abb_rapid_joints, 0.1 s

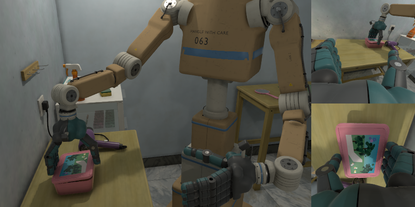R joints 45 17 43 20 -85 45, 652 -303 82, 4 5 -100, 70 -72 0, 136, tips 0 -83 181, 43 79 184, 14 79 184, -14 79 184, -43 79 184. L joints 13 19 64 110 -67 -1, 577 155 170, 46 -88 -8, -87 -47 16, 156, tips 0 97 180, 43 -94 184, 14 -94 184, -14 -94 184, -43 -94 184. Torso joints 631. Camera 1136 425 626, -76 -54 -36, -57 82 -1
T_ROB_R: MoveAbsJ [45.3,16.7,42.6,19.5,-85.0,45.3], vmax, fine, tool0;
T_ROB_R: g_MoveTo 136.1;
T_ROB_R: Set_thumb [0.0,-83.1,180.9];
T_ROB_R: Set_index [42.7,78.8,183.8];
T_ROB_R: Set_middle [14.2,78.8,183.8];
T_ROB_R: Set_ring [-14.2,78.8,183.8];
T_ROB_R: Set_little [-42.7,78.8,183.8];
T_ROB_L: MoveAbsJ [13.4,19.3,64.5,109.8,-66.6,-1.4], vmax, fine, tool0;
T_ROB_L: g_MoveTo 156.4;
T_ROB_L: Set_thumb [0.0,96.7,179.9];
T_ROB_L: Set_index [42.7,-93.7,183.5];
T_ROB_L: Set_middle [14.2,-93.7,183.5];
T_ROB_L: Set_ring [-14.2,-93.7,183.5];
T_ROB_L: Set_little [-42.7,-93.7,183.5];
Set_torso [631.0];

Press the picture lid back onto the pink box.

T_ROB_R: MoveAbsJ [45.5,16.4,42.4,19.4,-85.0,45.5], vmax, fine, tool0;
T_ROB_R: g_MoveTo 121.4;
T_ROB_R: Set_thumb [0.0,-56.0,184.9];
T_ROB_R: Set_index [42.7,65.8,185.8];
T_ROB_R: Set_middle [14.2,65.8,185.8];
T_ROB_R: Set_ring [-14.2,65.8,185.8];
T_ROB_R: Set_little [-42.7,65.8,185.8];
T_ROB_L: MoveAbsJ [13.4,19.3,64.4,109.8,-66.6,-1.4], vmax, fine, tool0;
T_ROB_L: Set_thumb [0.0,96.5,180.0];
T_ROB_L: Set_index [42.7,-93.6,183.6];
T_ROB_L: Set_middle [14.2,-93.6,183.6];
T_ROB_L: Set_ring [-14.2,-93.6,183.6];
T_ROB_L: Set_little [-42.7,-93.6,183.6];
